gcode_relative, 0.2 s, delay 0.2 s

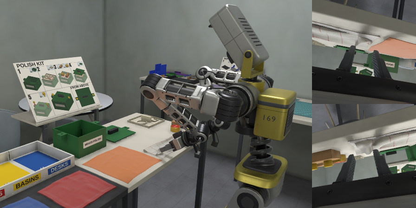R 348 -94 42, 83 -1 -56, 1 100 0, 40. L 360 104 43, 83 0 -56, 0 100 1, 37. Base. Camera -290 1190 610, 53 -80 -27, -83 -56 4

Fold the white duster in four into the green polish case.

T1 G91 G1 X-1.5 Y-0.2 Z4.2 A0.1 B5.1 C0.0 S39.9
T2 G91 G1 X-1.2 Y-0.2 Z4.0 A0.2 B5.3 C0.0 S43.0
